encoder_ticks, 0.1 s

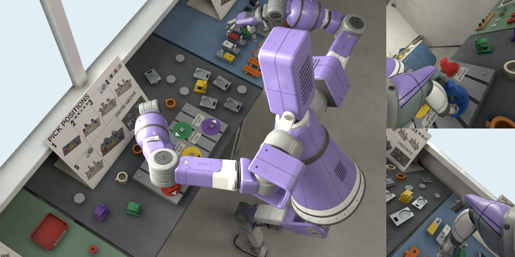R joints -9 81 45 120 78 -63 15, 443 -385 181, 0 0 -100, 98 18 0, 96, tips 15 -12 123, 23 104 125, 6 106 125, -10 40 66. L joints 115 30 -109 81 104 -103 -156, 461 196 41, 1 2 -100, 88 -47 0, 36, tips 15 -21 124, 24 -72 126, 6 -72 125, -10 -43 56. Torso joints 396. Base. Camera 32 742 1623, 22 -40 -89, -85 -52 2
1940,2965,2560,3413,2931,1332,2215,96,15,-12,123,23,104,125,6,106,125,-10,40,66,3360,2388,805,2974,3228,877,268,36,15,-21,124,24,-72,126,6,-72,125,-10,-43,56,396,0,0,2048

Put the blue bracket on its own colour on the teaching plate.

1931,3012,2521,3428,2920,1381,2264,82,15,-1,124,23,90,126,6,94,125,-10,40,66,3362,2390,806,2977,3229,875,270,30,15,-20,124,24,-73,126,6,-73,125,-10,-43,56,396,0,0,2048
